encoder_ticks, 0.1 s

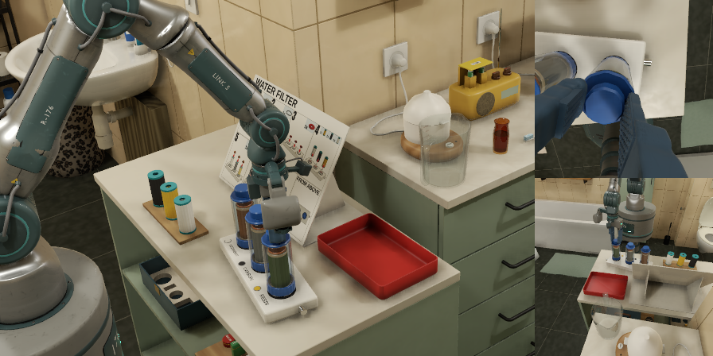R joints -14 30 115 -1 35 -167, 508 113 966, 0 0 -100, 1 -100 0, 36. Torso joints 245. Base. Camera 394 -1164 1838, 7 86 -50, 99 -14 -10
1894,2395,3351,2042,2445,152,36,245,0,0,2048

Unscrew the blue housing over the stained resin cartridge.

1891,2392,3354,2042,2442,152,0,245,0,0,2048
